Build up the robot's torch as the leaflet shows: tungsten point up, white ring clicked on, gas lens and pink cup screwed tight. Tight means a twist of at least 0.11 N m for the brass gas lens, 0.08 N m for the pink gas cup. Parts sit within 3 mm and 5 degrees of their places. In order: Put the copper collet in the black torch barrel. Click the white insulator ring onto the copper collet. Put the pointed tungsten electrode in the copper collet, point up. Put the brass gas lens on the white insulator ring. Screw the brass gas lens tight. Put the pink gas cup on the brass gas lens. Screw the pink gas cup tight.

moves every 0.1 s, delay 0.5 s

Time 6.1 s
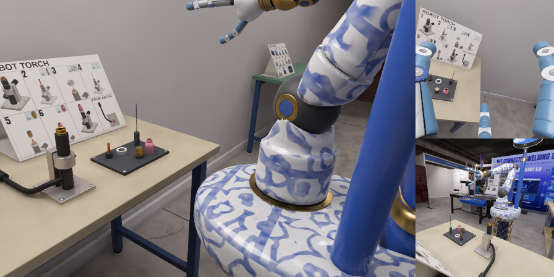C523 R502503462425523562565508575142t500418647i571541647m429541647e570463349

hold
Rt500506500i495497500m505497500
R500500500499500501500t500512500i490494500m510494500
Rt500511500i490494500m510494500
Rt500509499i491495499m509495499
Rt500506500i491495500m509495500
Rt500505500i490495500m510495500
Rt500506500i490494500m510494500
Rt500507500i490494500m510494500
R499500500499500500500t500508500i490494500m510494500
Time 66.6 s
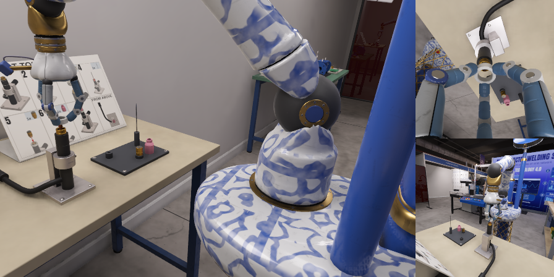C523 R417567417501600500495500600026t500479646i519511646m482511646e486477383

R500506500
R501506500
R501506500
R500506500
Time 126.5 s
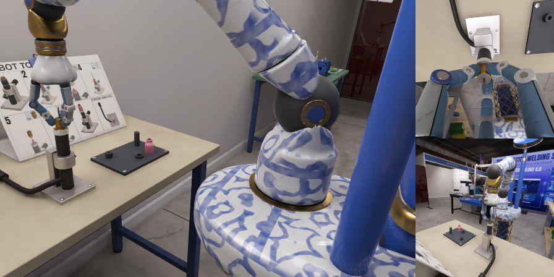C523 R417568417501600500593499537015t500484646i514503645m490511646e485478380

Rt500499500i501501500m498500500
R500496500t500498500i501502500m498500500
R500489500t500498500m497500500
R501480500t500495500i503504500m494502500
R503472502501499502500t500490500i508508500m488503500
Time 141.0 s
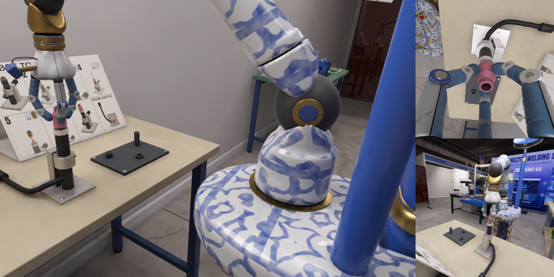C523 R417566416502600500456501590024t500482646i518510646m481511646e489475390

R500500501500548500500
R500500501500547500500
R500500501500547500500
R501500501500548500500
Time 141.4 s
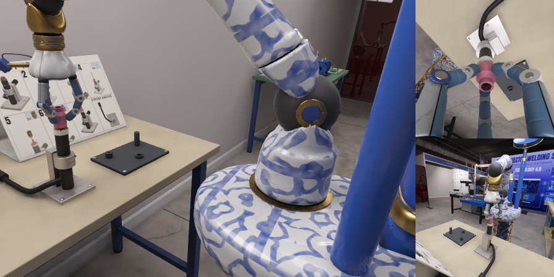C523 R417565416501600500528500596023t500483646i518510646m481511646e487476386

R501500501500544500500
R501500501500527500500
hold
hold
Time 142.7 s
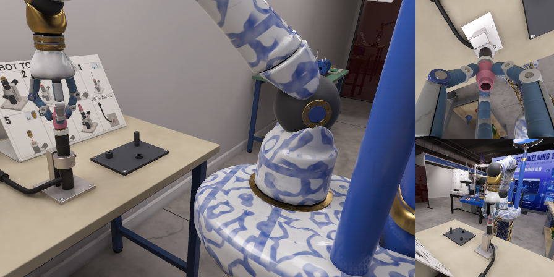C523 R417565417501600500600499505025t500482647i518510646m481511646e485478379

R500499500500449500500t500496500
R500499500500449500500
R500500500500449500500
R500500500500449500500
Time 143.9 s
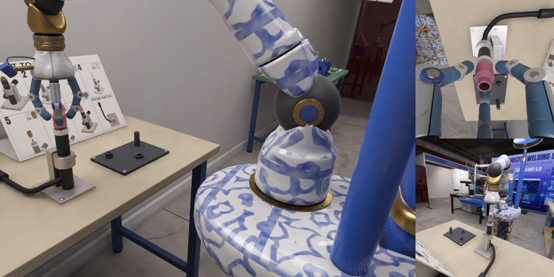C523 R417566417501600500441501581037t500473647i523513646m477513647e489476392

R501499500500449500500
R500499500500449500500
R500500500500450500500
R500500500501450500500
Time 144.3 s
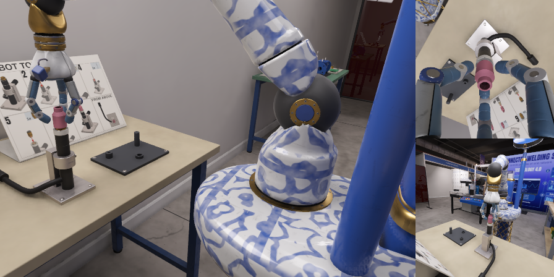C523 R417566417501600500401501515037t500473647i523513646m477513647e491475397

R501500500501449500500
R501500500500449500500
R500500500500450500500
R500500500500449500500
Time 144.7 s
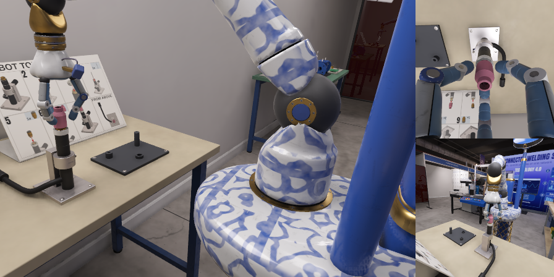C523 R417566417501600499420500440037t500473647i523513646m477513647e492476402

R500500500501449500500
R500500500501449500500
R500500500500450500500
R500499501500453500500
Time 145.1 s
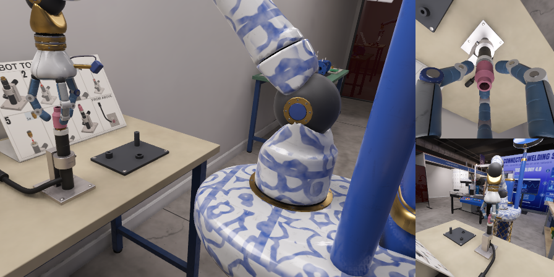C523 R417566417501600500486500401037t500473647i523513646m477513647e493477406

R501500501500471500500
hold
R500500500500499500500
hold
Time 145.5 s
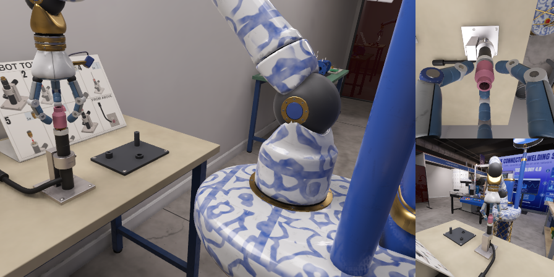C523 R417566417501600500560499420037t500473647i523513646m477513647e494479411

Rt500503500i498499500m502499500
Rt500505500i496498500m504498500
Rt500505500m504498500
Rt500505500i496498500m504498500
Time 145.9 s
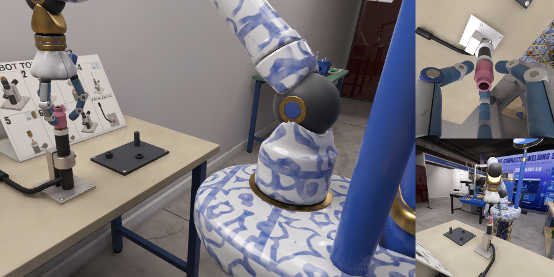C523 R417566417501600500585499447037t500473647i523513646m477513647e495480413

Rt500505500i496498500m504498500
Rt500500499i496498500m504498500
Rt500502499i500499500m501499499
Rt500505498i496498498m505497497
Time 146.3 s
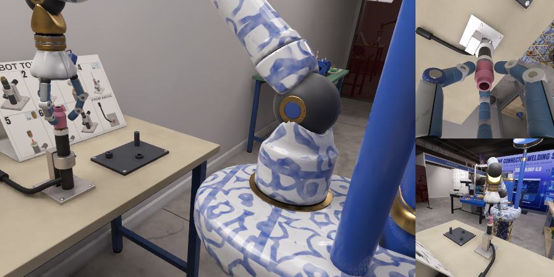C523 R417566417501600500584499446030t500477647i520512646m480512647e494480413

Rt500509497i492496496m509495496
Rt500511496i489494495m512493495
R501499500500504500500
R501499500500522500500
R500499499500542500500
R500500499500551500500m511493494
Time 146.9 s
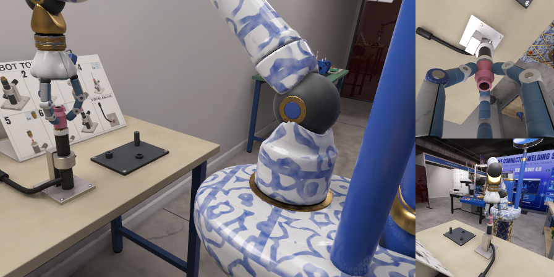C523 R417566417501600500584499446025t500480647i517510646m482511646e494480413

R500500500500553500500
R500499500500553500500
R500499500500552500500
R500500500499552500500
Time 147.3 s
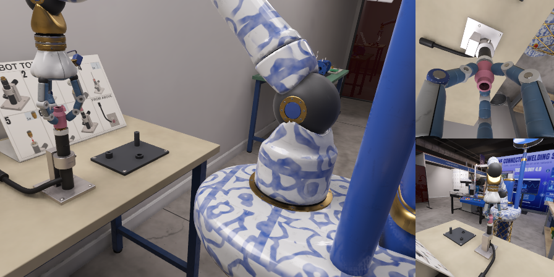C523 R417566417501600500562499421024t500480647i517509646m483510647e494479411

R500499500499552500500
R500499500500553500500
R500500500500552500500t500509496m510492495
R501500500500552500500
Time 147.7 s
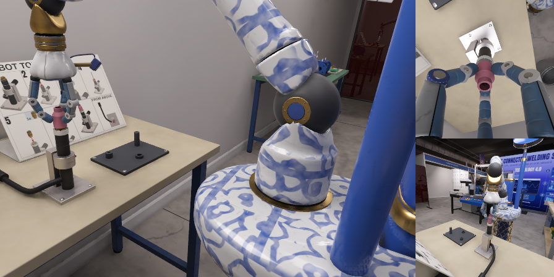C523 R417566417501600500485500401024t500480647i517510646m483511646e493477405

R500499500500552500500
R500499500500552500500
R500500501500553500500
R501500501500553500500
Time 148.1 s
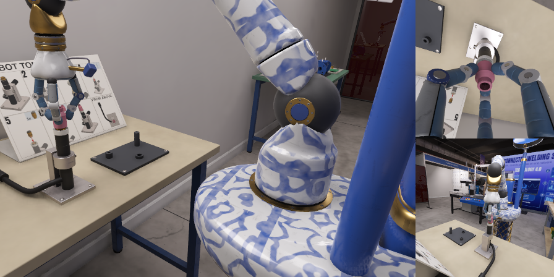C523 R417566417501600500418501443024t500480647i517510646m483511646e492476400

R501499500500552500500
R500499500500552500500
R500500500500552500500i489495495m510491495
R501500500500552500500
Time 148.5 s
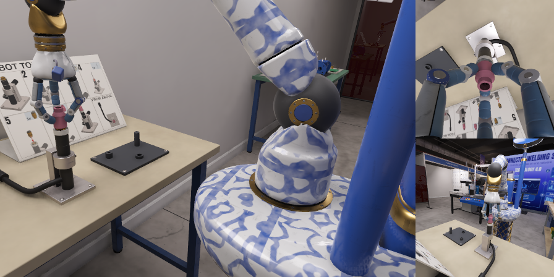C523 R417566417501600500402501520024t500480646i517510646m482511646e490476396

R501499500500552500500
R501500501500552500500
R501500501500552500500
R501500500500553500500
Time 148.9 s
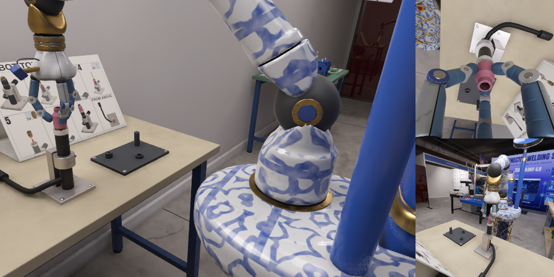C523 R417566417502600500448501585024t500480646i518510646m483510646e489476391

R501500500500553500500
R501500500500552500500
R501500500500552500500
R501500500500552500500
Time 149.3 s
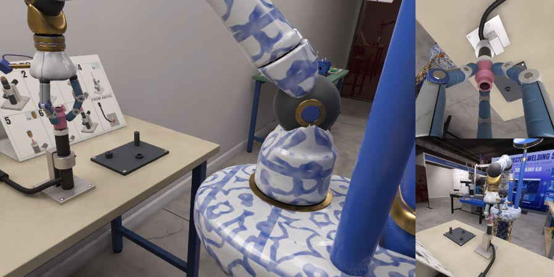C523 R417566417502600500525500597024t500480647i517510646m482510647e487476387

R501500500500549500500
R501499500500530499500
R500499500500510499500m510494495
hold
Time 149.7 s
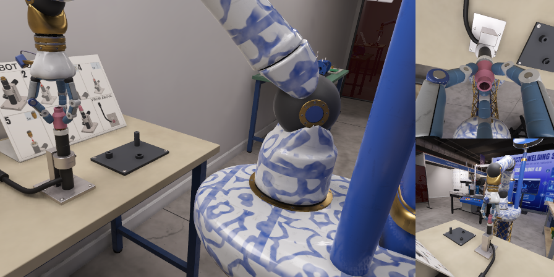C523 R417566417501600499588499548024t500480647i517510646m482509647e486477382

hold
hold
hold
R501499500
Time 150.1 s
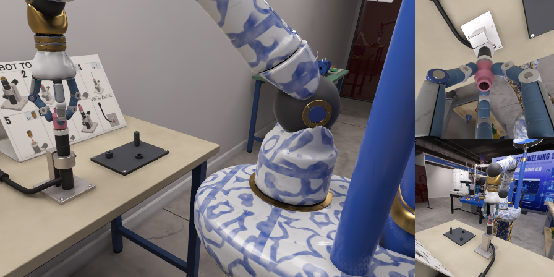C523 R417566417502600499600498502024t500480647i517510646m482509647e484478379

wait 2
R501499500501499500500t500505499i495497498m505497498
R501499500501497500500t500501500i499500500m501500500
R501499500500491500500t500499500i501501500m499500500
R501499500500482500500t500499500i501501500m499501500
R501499500500468500500t500498499i502501499m498501499
R500500500500456500500t500498499i503501500m498502500
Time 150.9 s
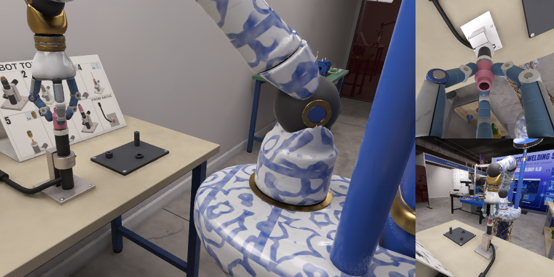C523 R417566417501600500600499503024t500480647i517510646m482510647e485478379

R500500500500450500500t500495499i504502500m496503500
R500499500500449500500t500496500i504502500
R500499500500449500500t500498500
R500500500500449500500
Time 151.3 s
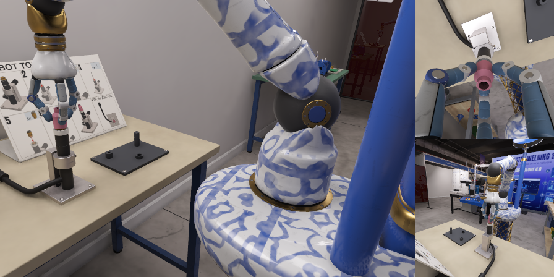C523 R417566417501600500597499524028t500477647i518511647m481510647e486477381

R500500500500449500500
R500500500500449500500
R500500500500449500500
R500499500500450500500
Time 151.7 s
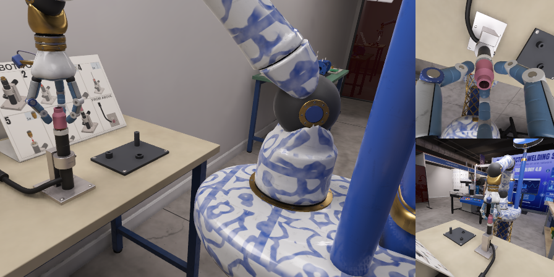C523 R417566417501600500553499585037t500473647i522513646m477513647e487476385

R500499500500450500500
R500500500500449500500
R500500501500449499500
R500500501500449499500
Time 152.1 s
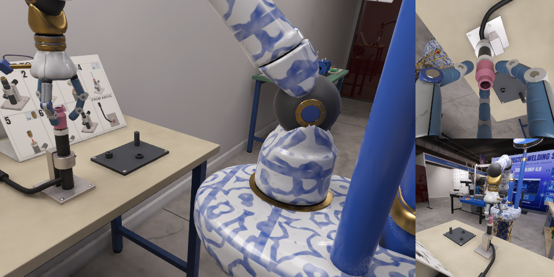C523 R417566417501600500477500597038t500473647i523513646m477513647e489475390

R500500500500449500500
R501500500500450500500
R501499500500449500500
R500500500500449500500
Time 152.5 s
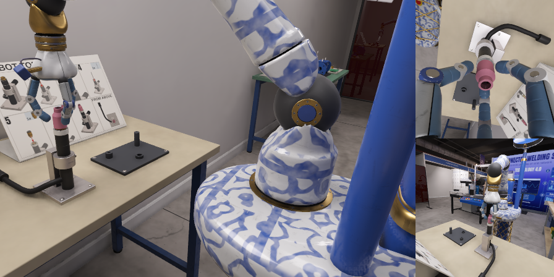C523 R417566417501600500415501552038t500473647i523513646m477513647e490475394

R500500500500449500500
R500500500500450500500
R500500500500449500500
R500500500501449500500
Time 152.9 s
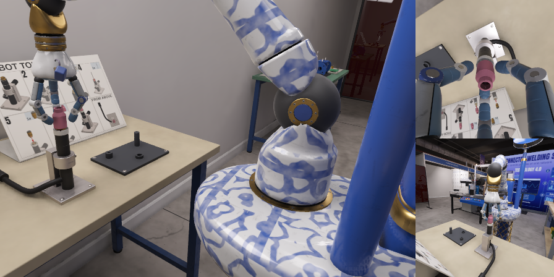C523 R417566417501600500401501486038t500473647i523513646m477513647e491475398

R500500500501449500500
R500499500500449500500
R500499500500450500500
R501500500500450500500
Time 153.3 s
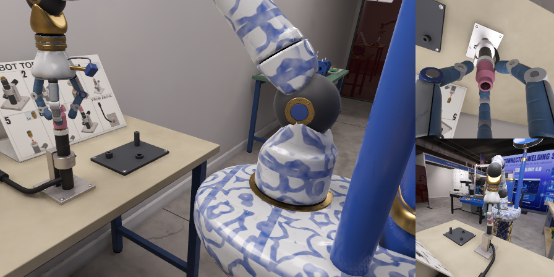C523 R417566417501600500449500414038t500473647i523513646m477513647e493476404

R501500500500450500500
R500500500500453500500
R500500500500471500500
R500500500500490500500
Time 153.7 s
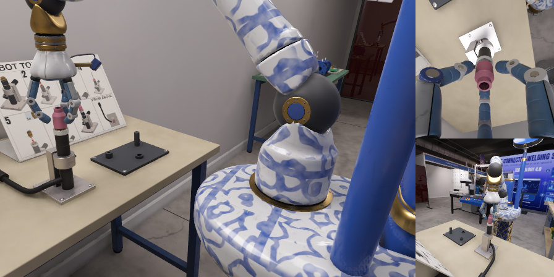C523 R417566417501600500525500403038t500473647i523513646m477513647e494478409

hold
hold
Rt500503500i498499500m503499500
Rt500505500i497498500m505498500
